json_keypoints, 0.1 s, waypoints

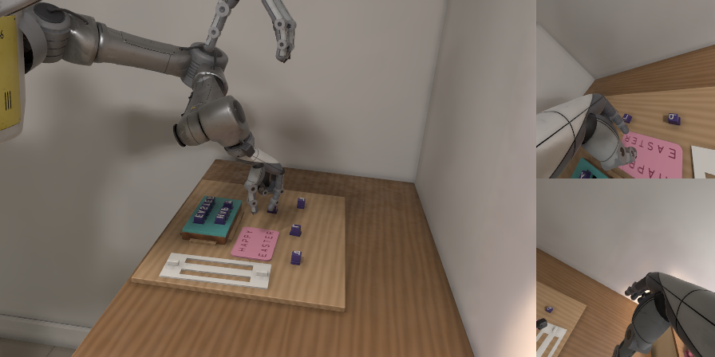R 630 6 1321, 0 0 -100, 100 0 0, 104, tips 9 -10 133, 25 112 135, 7 113 135, -11 113 131. L 615 266 949, 0 -1 -100, -62 -78 1, 14, tips 15 -29 134, 17 -73 136, 7 -47 81, -11 -43 71. Base. Camera 901 -885 1431, -22 92 -33, 96 27 9
{"right": {"points": [630.5, 6.1, 1441.5, 568.4, 5.8, 1321.6, 692.1, 5.8, 1321.3], "thumb": [8.8, -9.9, 133.1], "index": [24.9, 112.2, 134.9], "middle": [6.5, 112.7, 135.3], "ring": [-11.4, 113.1, 131.4]}, "left": {"points": [614.6, 267.8, 1069.1, 604.2, 253.1, 949.2, 625.3, 279.8, 948.9], "thumb": [15.1, -29.5, 134.4], "index": [16.6, -72.5, 135.6], "middle": [7.1, -47.0, 80.6], "ring": [-10.7, -43.3, 71.3]}, "base": [0.0, 0.0, 0.000]}

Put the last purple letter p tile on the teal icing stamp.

{"right": {"points": [629.9, 5.5, 1441.6, 567.9, 5.4, 1321.7, 691.6, 5.4, 1321.5]}, "left": {"points": [641.9, 254.4, 1067.3, 634.4, 239.3, 947.3, 651.1, 268.4, 947.3], "thumb": [15.1, -29.1, 134.4], "index": [16.1, -71.3, 135.5], "middle": [7.1, -47.1, 80.7], "ring": [-10.7, -43.3, 71.4]}, "base": [-0.3, 0.0, 0.000]}
